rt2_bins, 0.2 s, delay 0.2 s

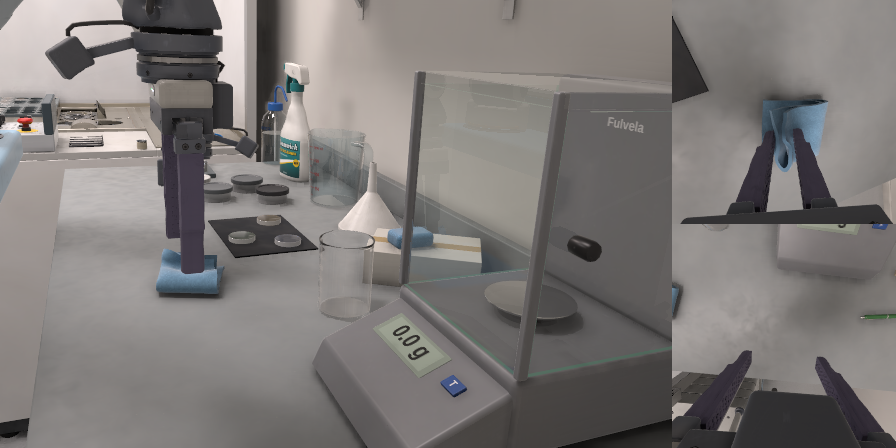R 549 -410 1065, 0 0 -100, 2 -100 0, 80. L 597 -104 937, -4 -19 -98, -18 -96 19, 22. Camera 483 -924 1243, 36 89 -30, 93 -36 4

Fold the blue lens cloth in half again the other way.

0 128 128 128 128 128 128 0 130 139 134 135 127 127 185
